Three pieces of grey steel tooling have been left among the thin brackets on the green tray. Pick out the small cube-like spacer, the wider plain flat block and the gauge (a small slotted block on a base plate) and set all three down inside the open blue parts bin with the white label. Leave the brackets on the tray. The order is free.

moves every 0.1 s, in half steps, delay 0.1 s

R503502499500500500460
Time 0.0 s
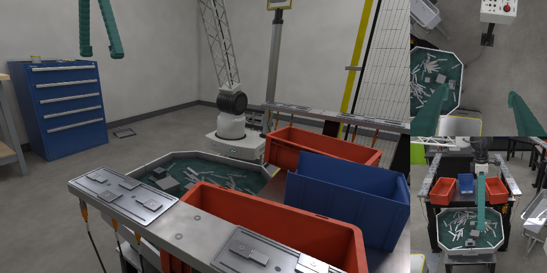C522 R405510485500600500421500561190e504413569

R508510494500500500460
R518524485500498500460
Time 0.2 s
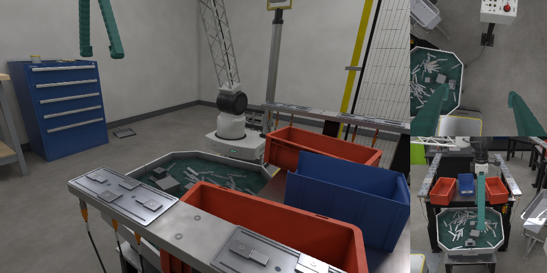C522 R405510485500600500421500561190e504413569

R535544474500494500500
R548564466500488500500
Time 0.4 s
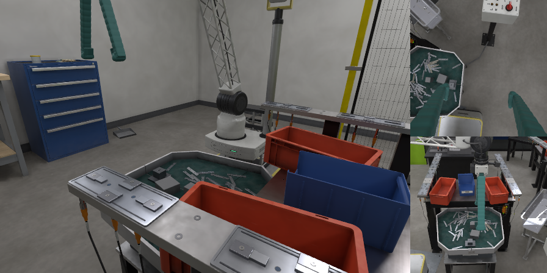C522 R408514483500600500420500560183e506413568

R559572459500478500460
R560574457498470499460
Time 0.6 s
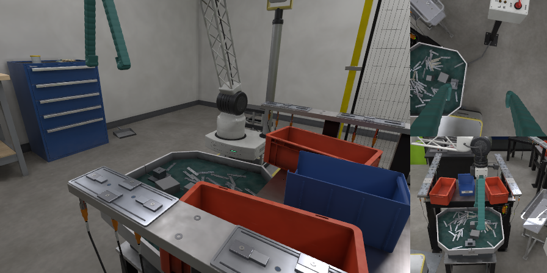C522 R414522479500600501416499554166e508412567

R558574457498464499460
R554570460498462499460
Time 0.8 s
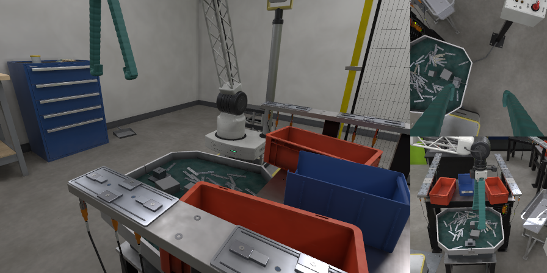C522 R420530475500600501409499542148e510412566

R554568460498464499460
R554566462498464499460
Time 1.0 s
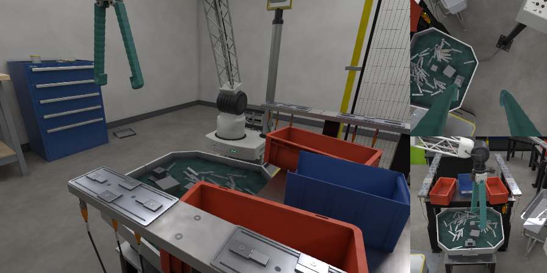C522 R426537471499600501404499529130e512412564

R553568464496462499466
R553566464496462499500
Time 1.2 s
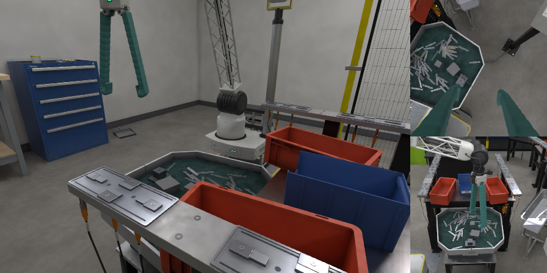C522 R432544467499600501401499516112e513412563

R556564462499464497500
R556566461499464497500
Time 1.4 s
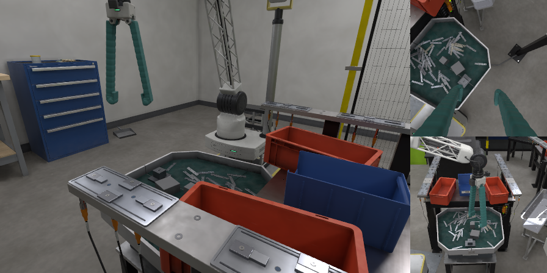C522 R437550463499600501400499502096e514413561

R556568461498462499500
R556566461498462499500
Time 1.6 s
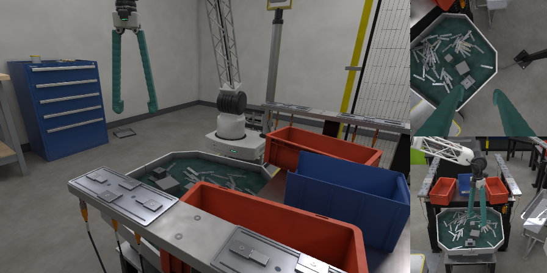C522 R443557459499600501401499488096e515413558

R558570461499464497500
R556570461497464497500
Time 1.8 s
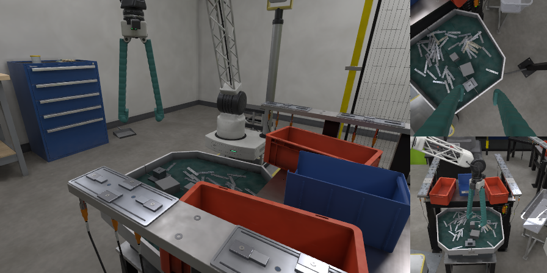C522 R449565455499600501403499475096e516414554

R556568462496464499500
R554566462498462499500
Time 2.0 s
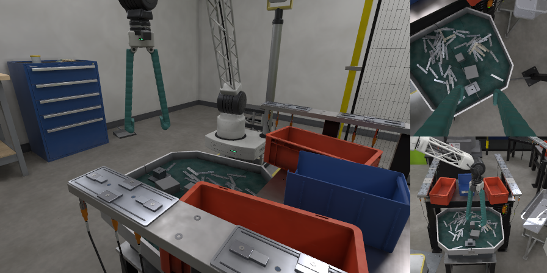C522 R455572451499600501408500462096e517415551

R552572461498464499500
R554580460499466497500
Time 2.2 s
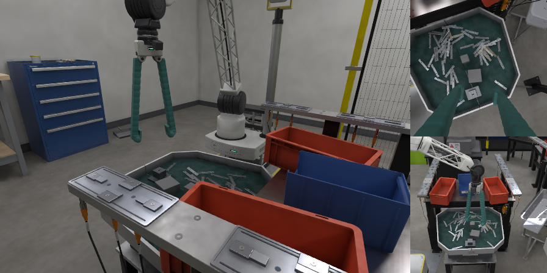C522 R460579447499600501414499450096e517417546

R553584464497474497500
R545588469499482497500
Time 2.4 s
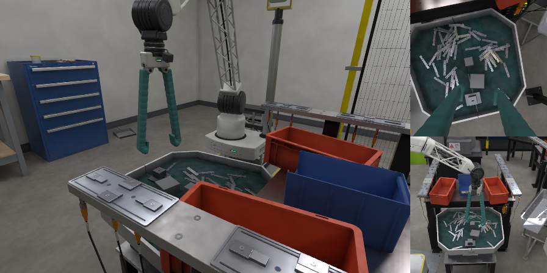C522 R466588443499600501419500441096e517419541

R529576478498490499500
R515556486
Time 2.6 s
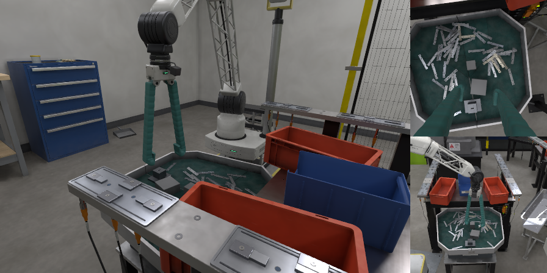C522 R469596441499600501422500437096e517421536

R506530496496500499500
R503512497
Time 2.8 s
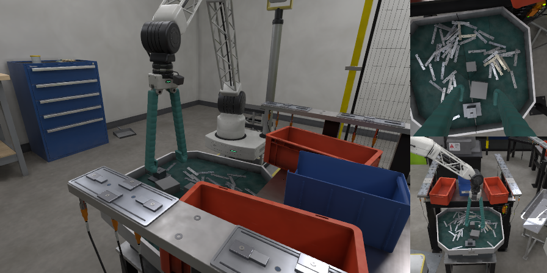C522 R470600440499600501422500437096e516422534

hold
R500502500
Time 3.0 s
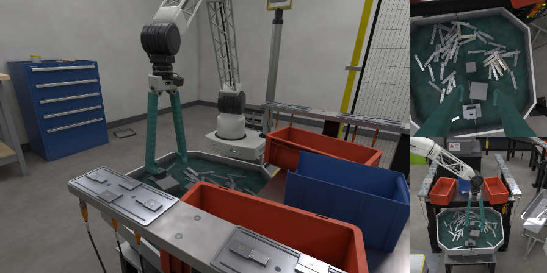C522 R470600440500600500422500437096e516422535

hold
hold
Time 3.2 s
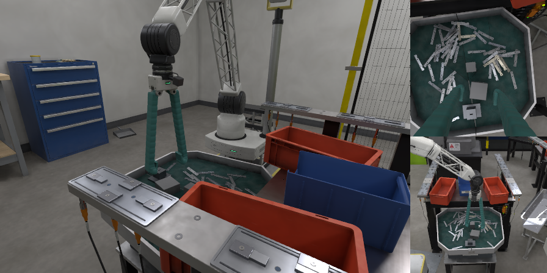C522 R470600440500600500422500437096e516422535

hold
R503504499
hold
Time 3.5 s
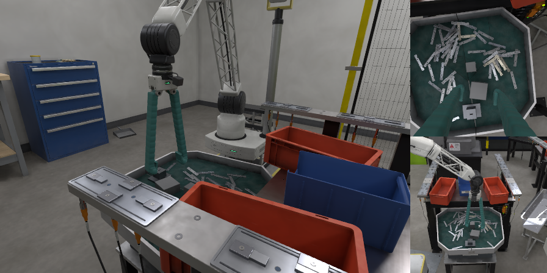C522 R470600440500600500422500437096e516422535

R503504499
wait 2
R499520502
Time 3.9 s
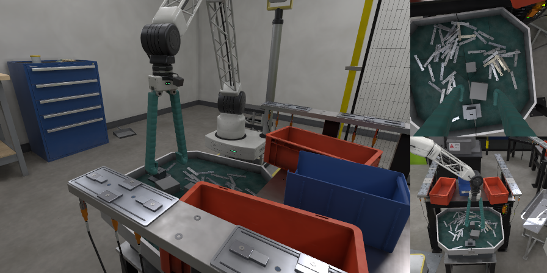C522 R470600440500600500422500437096e516422535

R497540503
R495564502
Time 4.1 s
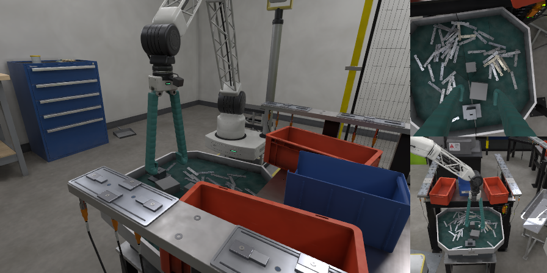C522 R470602441500600500422500437096e515423533

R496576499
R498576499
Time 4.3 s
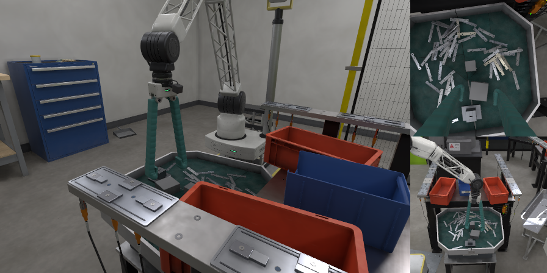C522 R469609441500600500422500437096e513426529

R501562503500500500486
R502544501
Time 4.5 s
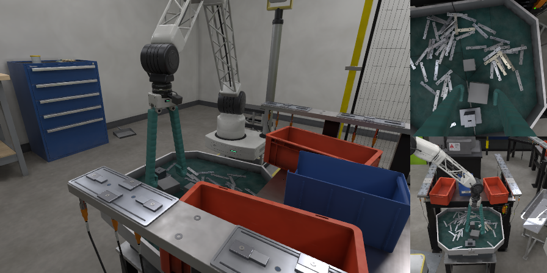C522 R469617441500600500422500437096e511428526

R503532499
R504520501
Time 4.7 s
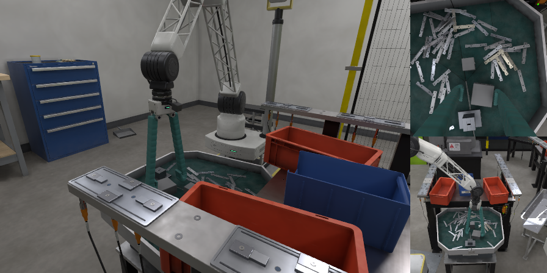C522 R469620441500600499422500437096e511428525

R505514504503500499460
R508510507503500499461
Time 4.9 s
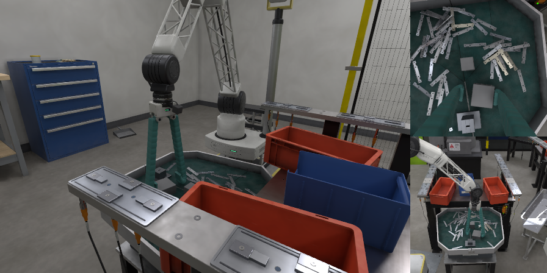C522 R468621440499600499422499438092e510429524

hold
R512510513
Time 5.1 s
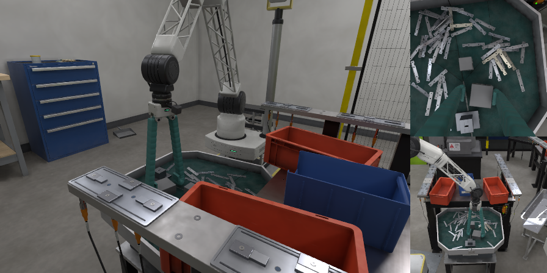C522 R467621439499600498422498438083e510429524

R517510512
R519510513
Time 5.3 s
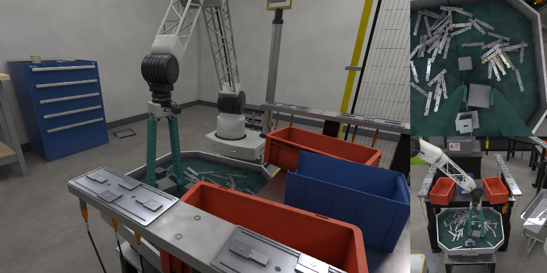C522 R467621439499600498422498438069e510429525

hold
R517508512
